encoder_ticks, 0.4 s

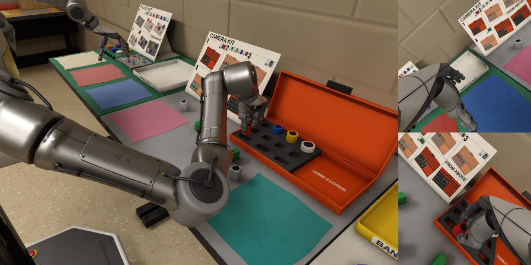R joints 47 44 -38 104 46 -78 34, 715 -201 99, -2 0 -100, 95 32 -2, 22, tips 15 29 134, 26 68 135, 7 66 136, -11 46 60. L joints 77 113 -89 113 -88 38 -160, 494 485 179, 0 0 -100, -100 0 0, 104, tips 9 10 133, 25 -112 135, 6 -113 135, -11 -113 131. Torso joints 623. Base. Camera 174 -764 585, 44 71 -56, 85 -53 0
2586,2544,1621,3227,2571,1158,2435,22,15,29,134,26,68,135,7,66,136,-11,46,60,2921,3339,1035,3328,1041,2481,223,104,9,10,133,25,-112,135,6,-113,135,-11,-113,131,623,0,0,2048

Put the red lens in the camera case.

2688,2426,1578,2995,2477,1184,2496,8,15,42,130,25,62,133,7,59,133,-11,46,60,2921,3339,1035,3329,1042,2480,222,104,9,10,133,25,-112,135,6,-113,135,-11,-113,131,623,0,0,2048
